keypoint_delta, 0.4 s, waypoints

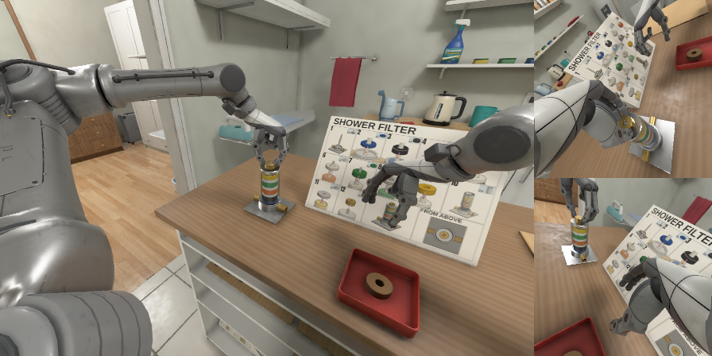R 252 277 375, -26 97 -2, -8 -1 100, 68, tips 12 9 134, 26 92 136, 7 93 136, -11 43 71. L 8 237 546, -1 100 1, -99 -1 -15, 23, tips 15 -31 134, 26 -70 135, 6 -69 135, -11 -47 60. Head 35 28. Camera 1281, 0 47 88, 100 0 0

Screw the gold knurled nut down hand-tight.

R500500501499500499500501499t500500500i500500500m500499500r500500499 L499502501524499524480499474t502474491i498514496m500513495r500500500 E499500
